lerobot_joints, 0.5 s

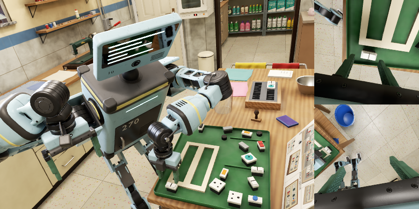R joints 162 68 -94 112 -61 115 -130, 380 -360 337, 0 0 -100, 0 -100 0, 110. L joints 128 -1 -101 98 97 -78 29, 395 -85 75, 0 0 -100, 92 38 0, 58. Torso joints 370. Base. Camera 947 -442 757, -73 49 -48, 62 77 -16
{"right_j1.pos": 161.5, "right_j2.pos": 68.1, "right_j3.pos": -94.2, "right_j4.pos": 111.9, "right_j5.pos": -60.8, "right_j6.pos": 115.5, "right_j7.pos": -130.1, "right_grip.pos": 100, "left_j1.pos": 128.2, "left_j2.pos": -0.7, "left_j3.pos": -101.1, "left_j4.pos": 97.7, "left_j5.pos": 97.0, "left_j6.pos": -77.6, "left_j7.pos": 29.5, "left_grip.pos": 52, "t1.pos": 369.9, "forward.pos": 0.0, "left.pos": 0.0, "turn_left.pos": 0.0}

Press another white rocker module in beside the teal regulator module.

{"right_j1.pos": 161.5, "right_j2.pos": 68.1, "right_j3.pos": -94.2, "right_j4.pos": 111.9, "right_j5.pos": -60.8, "right_j6.pos": 115.5, "right_j7.pos": -130.1, "right_grip.pos": 100, "left_j1.pos": 128.2, "left_j2.pos": -0.6, "left_j3.pos": -101.1, "left_j4.pos": 97.8, "left_j5.pos": 96.9, "left_j6.pos": -77.6, "left_j7.pos": 29.5, "left_grip.pos": 53, "t1.pos": 369.9, "forward.pos": -0.2, "left.pos": 0.7, "turn_left.pos": 0.0}
